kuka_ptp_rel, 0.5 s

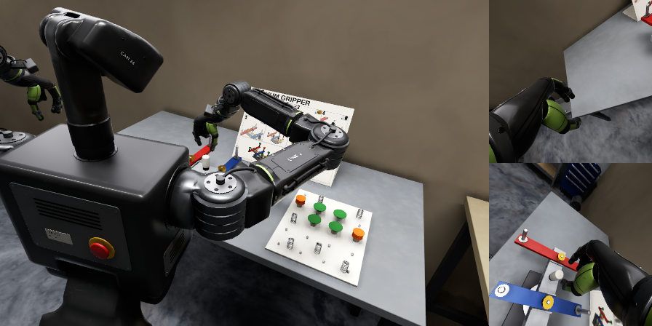R joints 93 37 -81 103 96 -62 -4, 461 -31 176, 1 0 -100, 34 94 0, 22, tips 15 21 124, 15 73 125, 7 43 74, -10 40 65, -22 39 59. L joints 86 104 -52 124 96 -83 23, 328 422 265, 0 0 -100, -100 0 0, 42, tips 15 -19 124, 23 -76 125, 6 -76 125, -10 -40 66, -21 -39 59. Torso joints 407. Base. Camera -358 -343 660, 83 18 -53, 25 -97 6

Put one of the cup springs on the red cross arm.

R: PTP_REL {A1 0.94, A2 -0.35, A3 0.84, A4 -0.65, A5 1.00, A6 -1.23, A7 -0.04}
R: GRIP(25.7)
R: SET_thumb({thumb_x 0.0, thumb_y -3.9, thumb_z 0.9})
R: SET_index({index_x 0.6, index_y 5.8, index_z 1.5})
R: SET_middle({middle_x -0.5, middle_y 0.3, middle_z 6.3})
R: SET_ring({ring_x 0.0, ring_y -0.1, ring_z 1.0})
L: GRIP(42.6)
